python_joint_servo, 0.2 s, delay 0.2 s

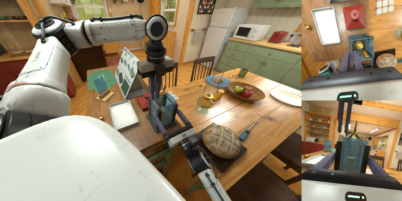R joints 29 4 -65 81 -13 12 -139, 439 259 110, 33 93 17, 94 -33 0, 112. L joints 127 63 -112 112 109 -94 118, 400 302 208, 0 0 -100, 95 -32 0, 16. Torso joints 404. Base. Head 45 41. Camera 130 59 501, 53 53 -66, 70 -71 0
right.servo_j([0.504, 0.063, -1.143, 1.412, -0.229, 0.215, -2.418])
right.gripper.move(0.112)
left.servo_j([2.211, 1.092, -1.956, 1.956, 1.903, -1.642, 2.063])
left.gripper.move(0.016)
torso.move(0.404)
base.move(0.000, 0.000, 0.000)
head.move(0.780, 0.722)

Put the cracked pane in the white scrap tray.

right.servo_j([0.504, 0.062, -1.143, 1.413, -0.230, 0.214, -2.420])
right.gripper.move(0.105)
left.servo_j([2.202, 1.097, -1.959, 1.963, 1.894, -1.632, 2.064])
head.move(0.779, 0.721)
